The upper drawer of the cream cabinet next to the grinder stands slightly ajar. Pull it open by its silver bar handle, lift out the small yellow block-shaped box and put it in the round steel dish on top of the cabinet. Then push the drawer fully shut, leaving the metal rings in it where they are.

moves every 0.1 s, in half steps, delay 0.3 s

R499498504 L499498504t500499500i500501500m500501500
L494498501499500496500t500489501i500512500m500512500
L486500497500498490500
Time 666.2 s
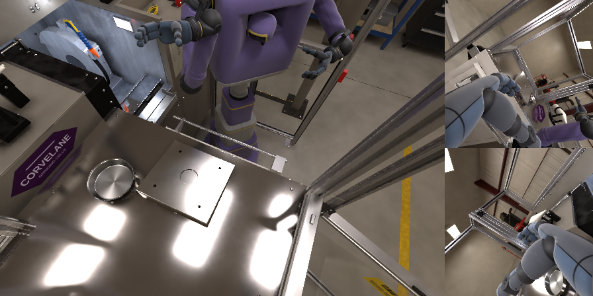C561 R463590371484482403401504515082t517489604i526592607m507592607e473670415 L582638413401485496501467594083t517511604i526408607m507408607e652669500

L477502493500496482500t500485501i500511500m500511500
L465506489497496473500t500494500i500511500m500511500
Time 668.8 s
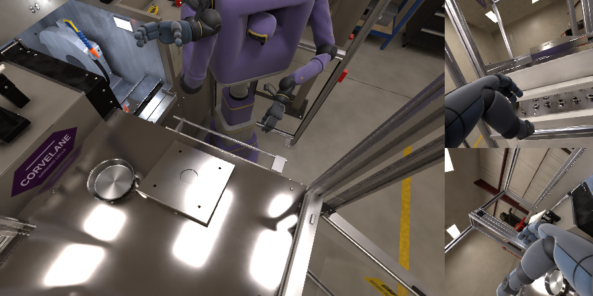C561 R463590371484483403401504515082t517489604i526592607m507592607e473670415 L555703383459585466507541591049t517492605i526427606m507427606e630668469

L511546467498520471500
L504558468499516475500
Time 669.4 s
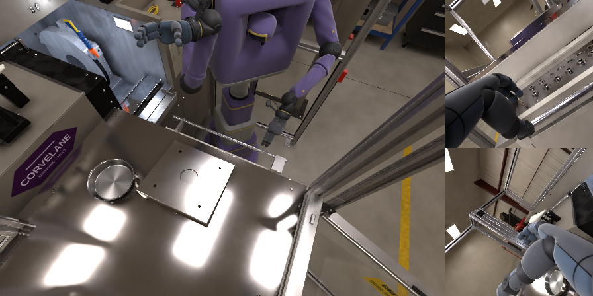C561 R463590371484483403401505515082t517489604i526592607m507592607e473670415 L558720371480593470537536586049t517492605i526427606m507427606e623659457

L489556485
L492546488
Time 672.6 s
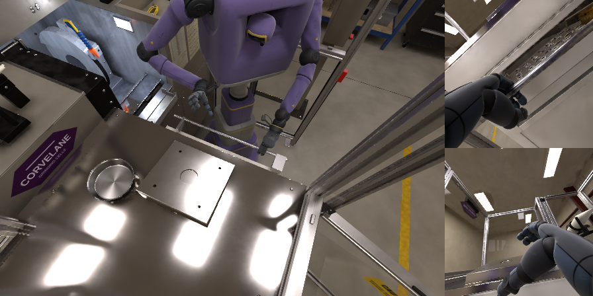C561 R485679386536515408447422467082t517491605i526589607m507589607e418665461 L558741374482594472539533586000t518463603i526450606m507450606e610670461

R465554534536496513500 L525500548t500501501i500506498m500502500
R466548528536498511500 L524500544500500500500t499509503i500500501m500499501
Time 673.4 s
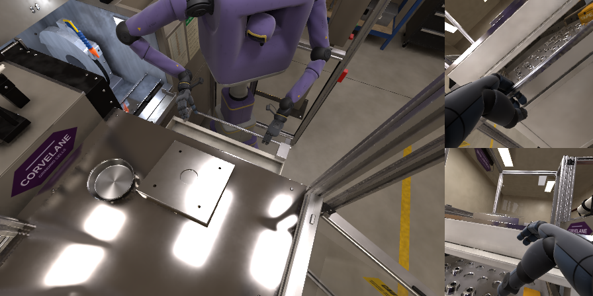C561 R468704399534568434461447425082t517491605i526589607m507589607e406643458 L566741391483595475539530587010t516469605i526443608m507443608e627674473

R472520517537506509500 L520500535498498502500i500510497m500510497
R471522514537506509500 L516500524i500510497m500510497
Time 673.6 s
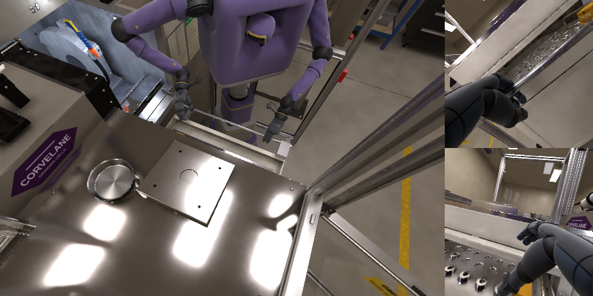C561 R465707401531575441461453420082t517491605i526589607m507589607e405638455 L567741394483595475540530587010t517469605i526444608m507444608e629674476

R471522513535506507500 L509502508i500508497m500508497
R473520511531506506500 L505502497500500500500i500506498m500506498
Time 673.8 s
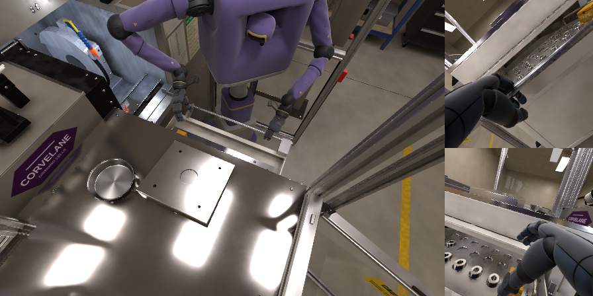C561 R462709403528583451461463416082t517491605i526589607m507589607e405633450 L568741397483595475540530587006t517469606i526448607m507448607e631675478

R480514508525504507500 L503500496
R486508507517502506500 Li500501500m500501500
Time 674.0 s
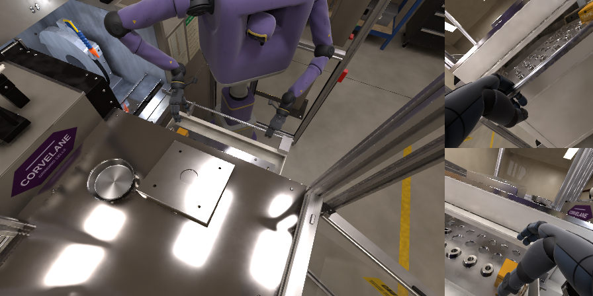C561 R459712405524589462460474412082t517491605i526589607m507589607e405628445 L569741398483595475539530587002t517469606i526452606m507452606e631675479

R493502505 Li500497501m500497501
R497500504502500500500 L499498504i500496502m500496502
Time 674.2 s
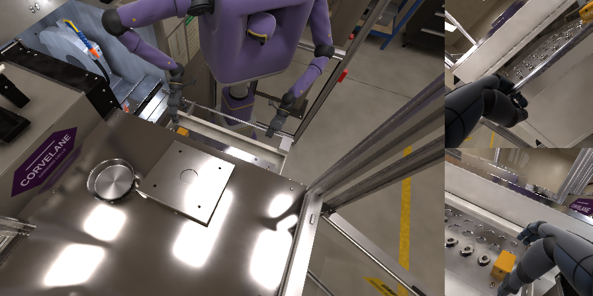C561 R456715406521594472459483410082t517491605i526589607m507589607e406624442 L569741397484595475540529587000t517469606i526456605m507456605e631675478

Li500496502m500496502
R502496502 Li500497501m500497501
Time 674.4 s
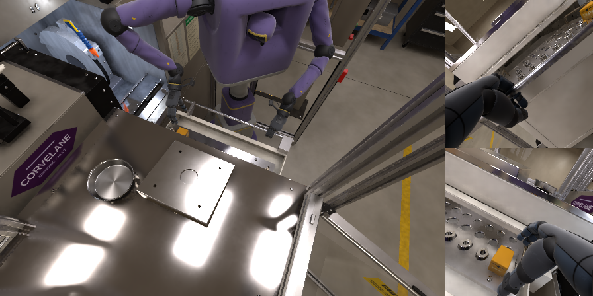C561 R456715406521594474459484410082t517491605i526589607m507589607e406623441 L569741397484595475540530587000t517469606i526455605m507455605e631675478

hold
hold
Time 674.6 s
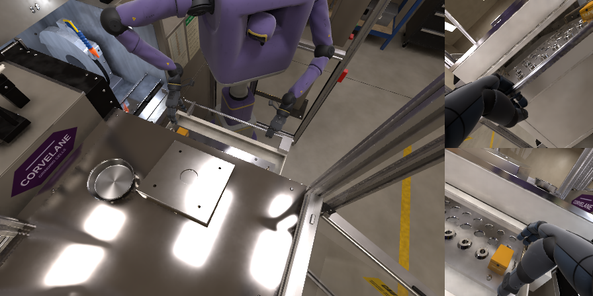C561 R455715406521594474459485410082t517491605i526589607m507589607e406623441 L569741397483595475540530587002t517469606i526452606m507452606e631675478

R503496505
L501496504
hold
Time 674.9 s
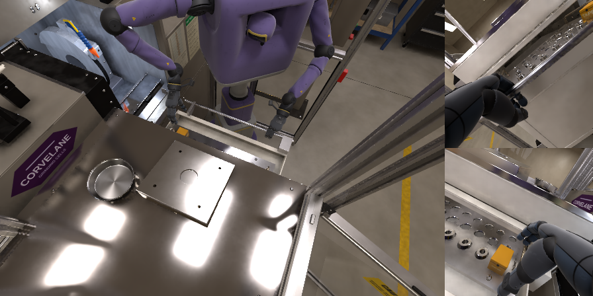C561 R455715406521594474459485410082t517491605i526589607m507589607e406623441 L569741397483595475540530587003t517469606i526451606m507451606e631675478

R501496504 L501496504
hold
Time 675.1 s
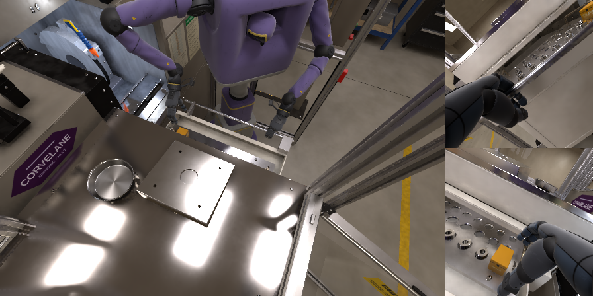C561 R456715406521594474459484410082t517491605i526589607m507589607e406623441 L569741397483595475540530587003t517469606i526451606m507451606e631675478

hold
R502512492 Lt500511500i500489500m500489500
R502530480 Lt500516500i500484500m500485500
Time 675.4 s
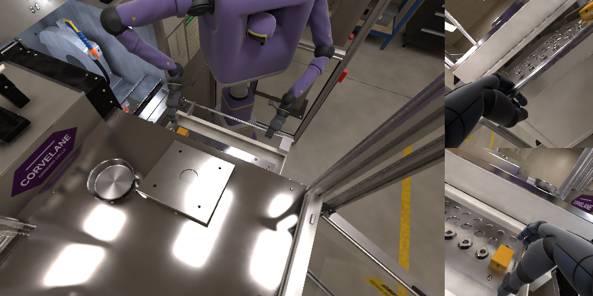C561 R456715406521594474459484410082t517491605i526589607m507589607e406623441 L569741397483595475540530587003t517469606i526451606m507451606e631675479

R501554464500498500500 Li500485500m500485500
R501570455
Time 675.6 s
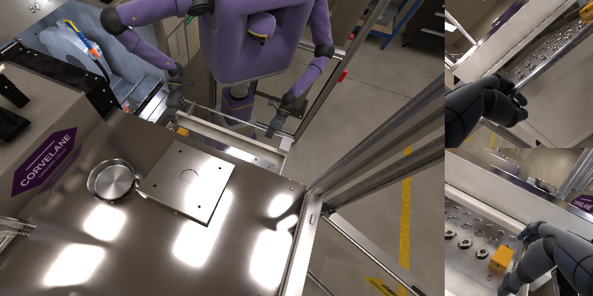C561 R456717404521594474459484410082t517491605i526589607m507589607e406624442 L569741397483595475540530587012t517473606i526446607m507446607e631675479

R502572460500498500500e514586540
R504564472500498500500
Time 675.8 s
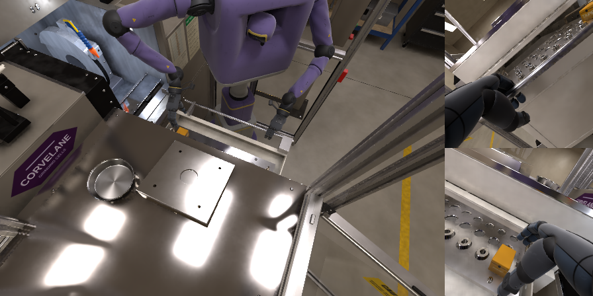C561 R456722401521594475460485410082t517491605i526589607m507589607e405631447 L569741397483595475540530587029t517482606i526437607m507437607e631675479

R505550485
R504538493
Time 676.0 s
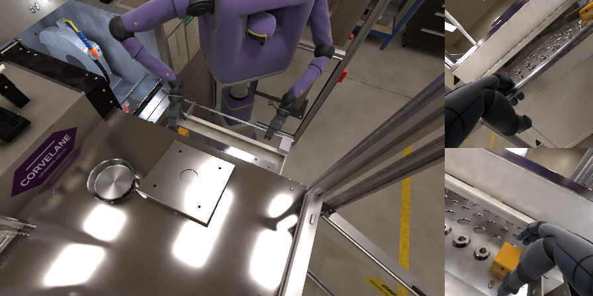C561 R455730396521594475460485410082t517491605i526589607m507589607e407641452 L569741397483595475540530587035t517485606i526434607m507434607e631675479

R502520498
hold
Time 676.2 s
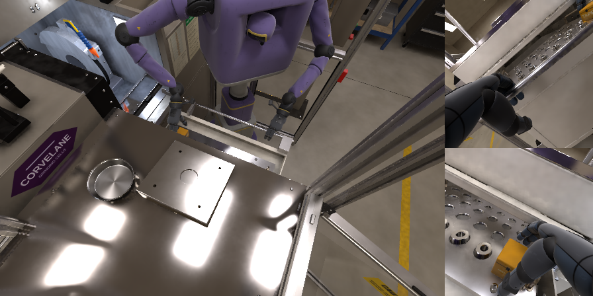C561 R456737394521595475461485409082t517491605i526589607m507589607e409647454 L569741397483595475540530587036t517485606i526434607m507434607e631675479

hold
L502498502
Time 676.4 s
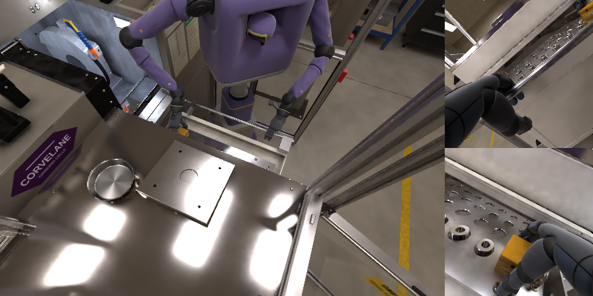C561 R456739393521595475461485409082t517491605i526589607m507589607e410650456 L569741397483595475540530587036t517485606i526434607m507434607e631675479

hold
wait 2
R499496504
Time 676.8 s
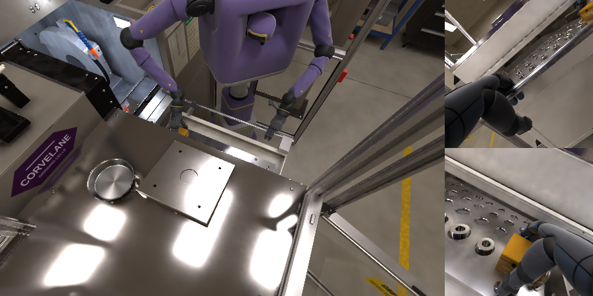C561 R456739393521595475461485409082t517491605i526589607m507589607e410650456 L569741397483595475540530587036t517485606i526434607m507434607e631675479

hold
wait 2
Rt500512501i500489500m500489500
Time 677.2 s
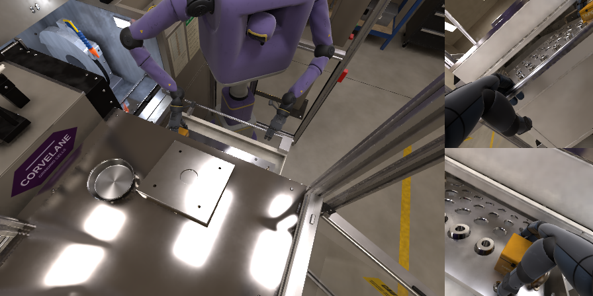C561 R456739394521595475461485409082t517491605i526589607m507589607e410650456 L569741397483595475540530587036t517485606i526434607m507434607e631675479

hold
Rt500512501i500489500m500489500
Rt500509500i500494500m500489500
Rt500510500i500503500m500489500
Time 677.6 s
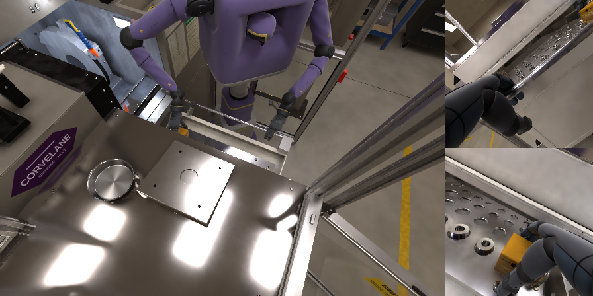C561 R456739394521595475461485409073t517496606i526585607m507585607e410650456 L569741397483595475540530587036t517485606i526434607m507434607e631675479

Rt500504500i500497500m500499500
Rt501518499i500487498m500494499
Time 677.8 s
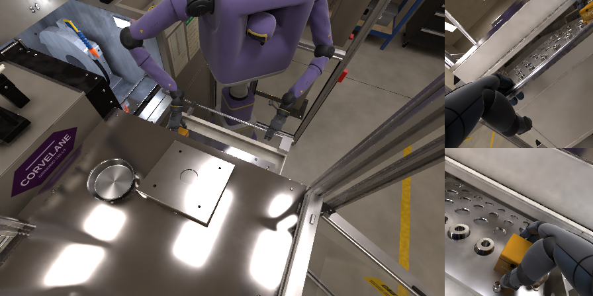C561 R456739393521595475461485409060t517503606i526579607m507579607e410650456 L569741397483595475540530587036t517485606i526434607m507434607e631675479

Rt502531495i500477495m500488498
R501488504t502535493i500475494m500487498
R502472509t503537492i500474494m500485498
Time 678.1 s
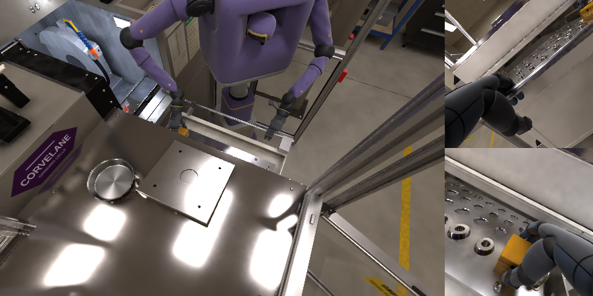C561 R456739394521595475461485409057t517505606i526577607m507577607e410650456 L569741397483595475540530587036t517485606i526434607m507434607e631675479

R506444511i500474494
R509418516
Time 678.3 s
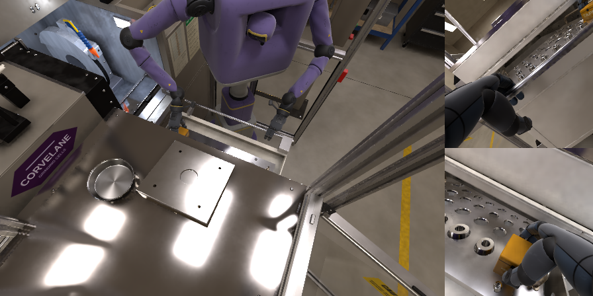C561 R456738394521595475461485409054t516506606i526576606m507576606e410649455 L569741397483595475540530587036t517485606i526434607m507434607e631675479

R510400512500496500500t504537491
R511394506500492500500
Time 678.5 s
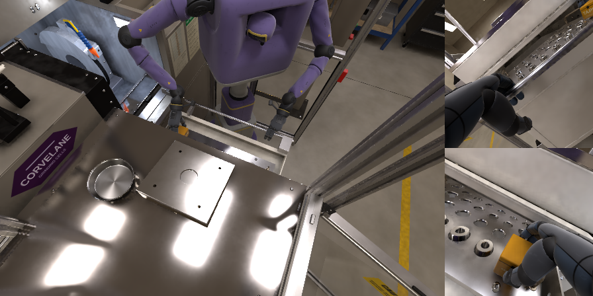C561 R456734395521595475461485409054t516506606i526576606m507576606e408645454 L569741397483595475540530587036t517485606i526434607m507434607e631675479

R517394497500488500500 L502494502
R519394487500482500500e537354407 L502484502
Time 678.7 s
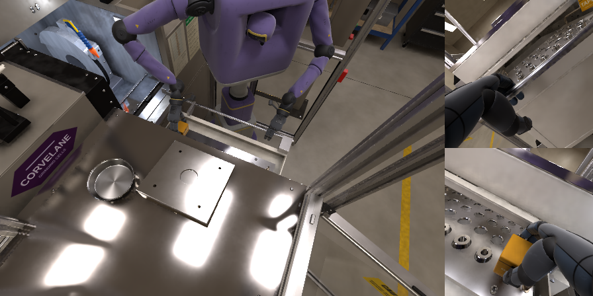C561 R457723396521595475462485409054t516506606i526576606m507576606e406635449 L569741397483595475540530587036t517485606i526434607m507434607e631675479

R520392480500478500500e544356435 L504472503
R517390475498476500500e540362473 L503460505
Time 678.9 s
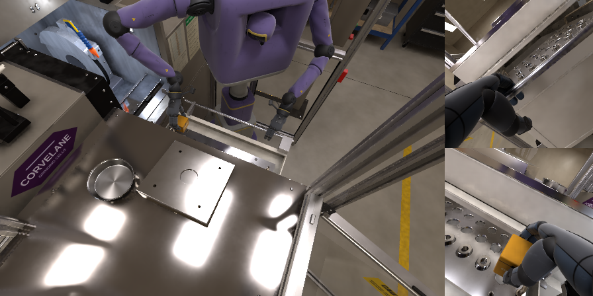C561 R459712396523595476466485407054t516506606i526576606m507576606e407620438 L569741397483595475540530587036t517485606i526434607m507434607e631675479

R519392475500474500500e531374508 L503452507
R520390473500474500500e521388537 L503450505
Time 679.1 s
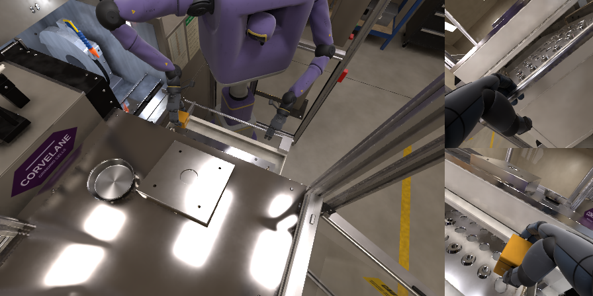C561 R461701393524595478473485405054t516506606i526576606m507576606e412605431 L569738397483595475539530587036t517485606i526434607m507434607e633673478

R516392471500474500500e513406558 L507452506500500502500
R511396465498476500500e509424565 L516456511499502504500
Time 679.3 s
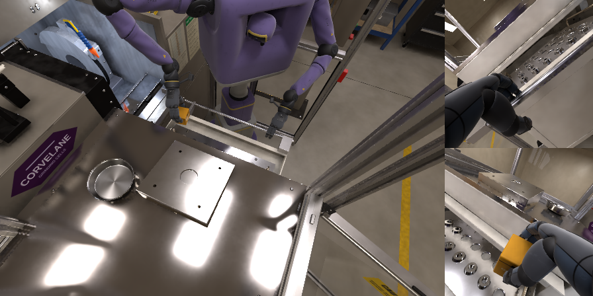C561 R463690390526595481483485403054t516506606i526576606m507576606e415591431 L569733397483595475539530587036t517485606i526434607m507434607e636672478

R499400453498482500500e506444562 L527466516499502506500
R488408440500488500500e509458545 L536482522498504508500
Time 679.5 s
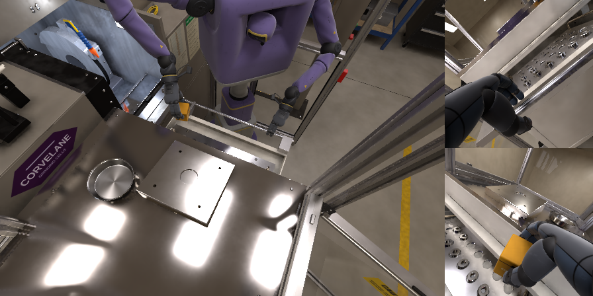C561 R465679387528595484492485401054t516506606i526576606m507576606e417580437 L570728398483595475539530587036t517485606i526434607m507434607e638669478

R471422429500496498500e516468522 L540496524498504508500
R456442424498504498500e516482499 L542504525500504508500
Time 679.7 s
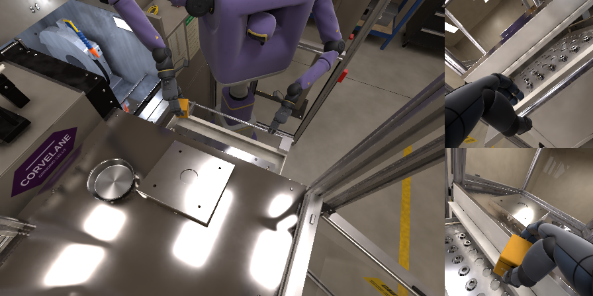C561 R464669383529595485499485401054t516506606i526576606m507576606e417574444 L573725399481595475539531587036t517485606i526434607m507434607e642667479

R447458420498512500500e516492483 L542506525500504510500
R439470418498516502500 L542506525498504510500
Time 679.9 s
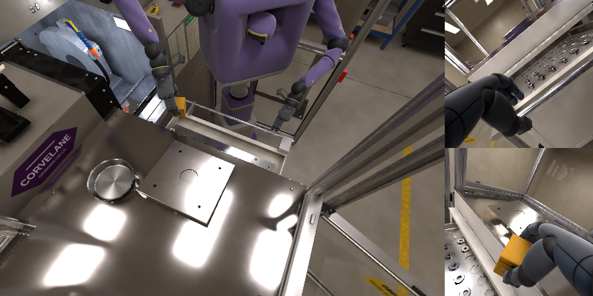C561 R461660375529595486501485401054t516506606i526576606m507576606e419570447 L577724401478594474540533586036t517485606i526434607m507434607e646666482

R437478418498518500500 L544508527498504510500
R435480418500518500500 L544506525498504510500
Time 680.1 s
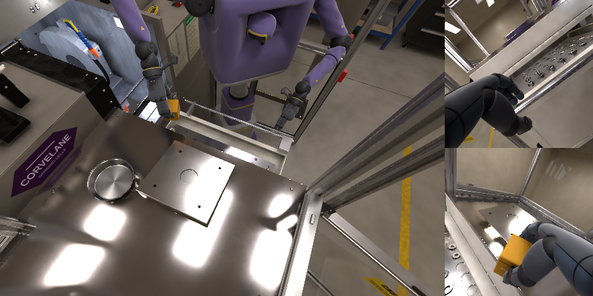C561 R456656366529594485497485401054t516506606i526576606m507576606e420569445 L581725404474593475540534585036t517485606i526434607m507434607e649664484

R435478418500518500500 L540502514500504510500
R437476418498520502500 L535490497500504510500
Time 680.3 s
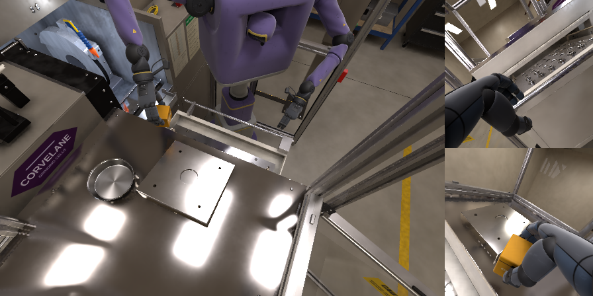C561 R449654357528594483491485402054t516506606i526576606m507576606e422569442 L585726406470592475540536584036t517485606i526434607m507434607e652663488

R437478420498520502500 L528480483500504510500
R435478420498518502500 L518482481498504508500
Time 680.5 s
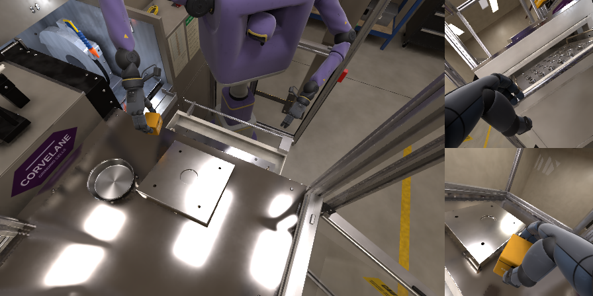C561 R441652347527594482484486402054t516506606i526576606m507576606e424570437 L590727408467591475540537584036t517485606i526434607m507434607e654662489

R435478420498518500500 L511486488499504506500
R436476422500518500500
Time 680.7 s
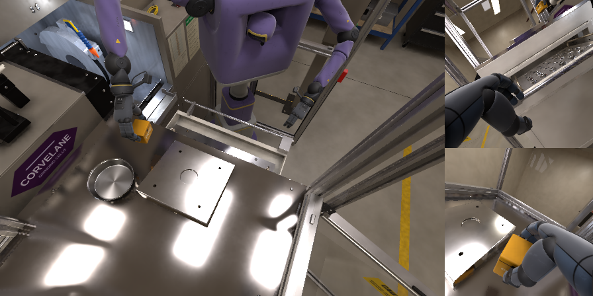C561 R434650338526594479477485404054t516506606i526576606m507576606e427571431 L593725406463590476539539583036t517485606i526434607m507434607e656658487

R441476427500518502500
R451478437498516502500 L501498504
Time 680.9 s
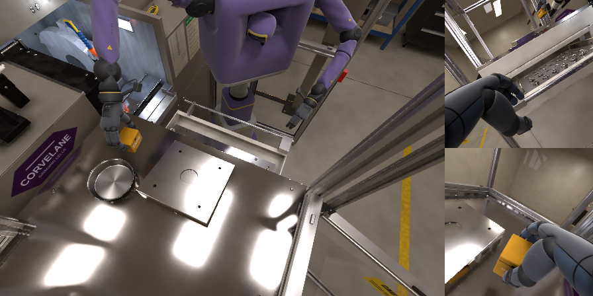C561 R427649329524594478471485405054t516506606i526576606m507576606e430574424 L594723404461589476540540583036t517485606i526434607m507434607e656656485

R461482451498512502500
R469484463498508502500
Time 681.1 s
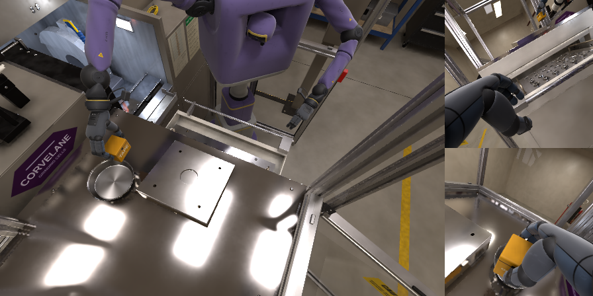C561 R421647321523595477465486407054t516506606i526576606m507576606e435577417 L594723404460589476540540583036t517485606i526434607m507434607e656656485

R478488475498506502500t505537491
hold
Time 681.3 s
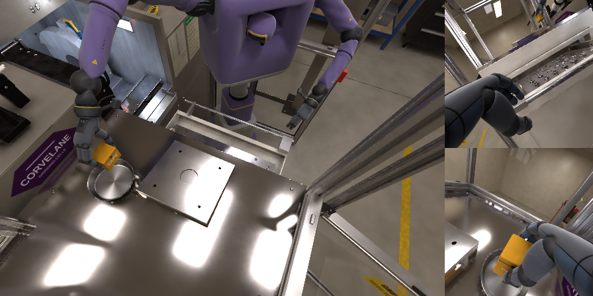C561 R416646315522595476461486409054t516506606i526576606m507576606e437582413 L594723404460589476540540583036t517485606i526434607m507434607e656656485

R500492502
hold
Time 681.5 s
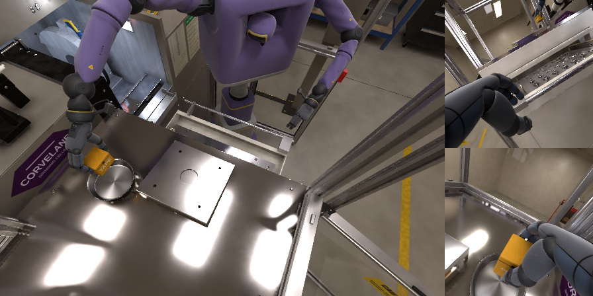C561 R413645311521595475459485410054t517506606i526576606m507576606e439586410 L594723404460589476540540583036t517485606i526434607m507434607e656656485

hold
hold
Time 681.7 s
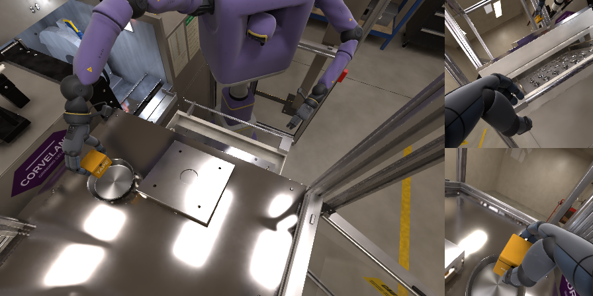C561 R413645311521594475459485410054t517506606i526576606m507576606e439586409 L594723404460589476540540583036t517485606i526434607m507434607e656656485

hold
hold
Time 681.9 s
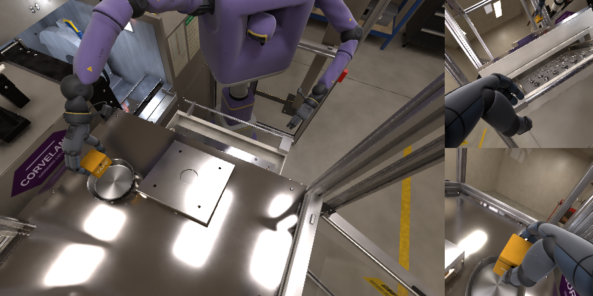C561 R413645311521594474459485410054t517506606i526576606m507576606e439586409 L594723404460589476540540583036t517485606i526434607m507434607e656656485

R501494506
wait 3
R503498505 L502500502
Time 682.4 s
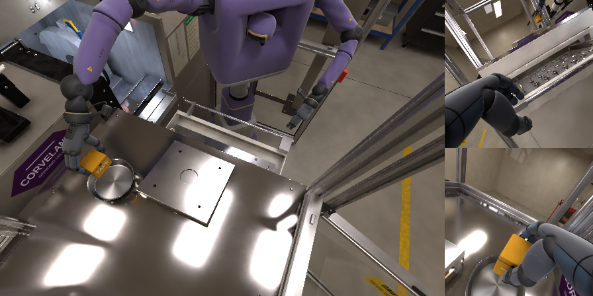C561 R413645311521594474459485410054t517506606i526576606m507576606e439586410 L594723404460589476540540583036t517485606i526434607m507434607e656656485

R503508505e507516495 L502512502e499514496
R503526507e509532494 L501530504e498532498
R501540506e507546493 L501544504e498544498
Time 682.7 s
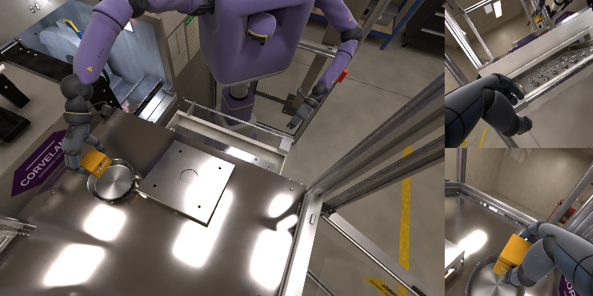C561 R413645311521594474459485410054t517506606i526576606m507576606e439586409 L594723404460589476540540583036t517485606i526434607m507434607e656656485

R501546504e506550493 L502550502e497548495
R501546504e506550493 L501550504e497548495
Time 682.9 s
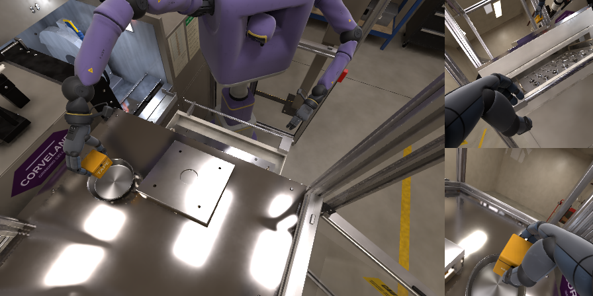C561 R413648311521594474459485410054t517506606i526576606m507576606e439589409 L594727404460589476540540583036t517485606i526434607m507434607e656659485

R503542505e505546495 L501544504e498544498
R503536505e505544495 L501540504e498542498
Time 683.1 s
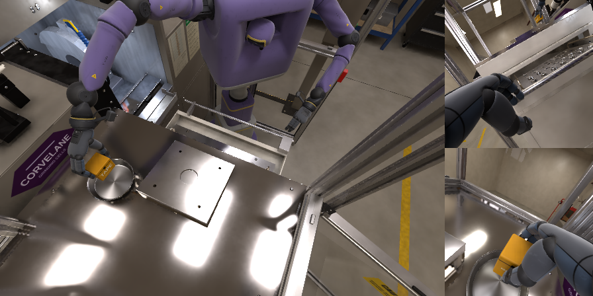C561 R413654311521594474459485410054t517506606i526576606m507576606e440594409 L594732404460589476540540583036t517485606i526434607m507434607e656665485

R503530505e507540495 L501534504e501538496
R501518504e509534496 L501524504e505530497
